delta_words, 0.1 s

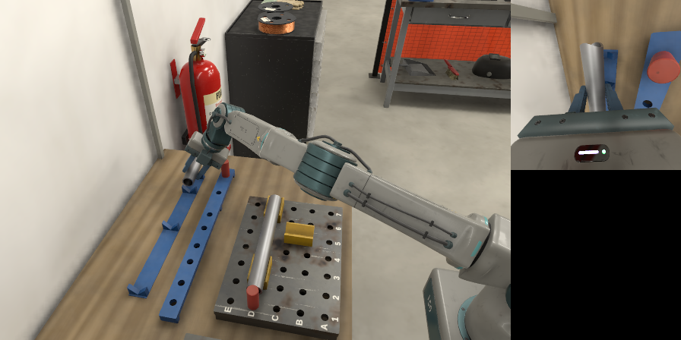R -200 675 833, -54 84 7, 83 55 -12, 33. Base. Camera 1597, -1 63 78, 100 2 0

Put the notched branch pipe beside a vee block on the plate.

R right 31 up 32 near 22 ccw 8 close 33
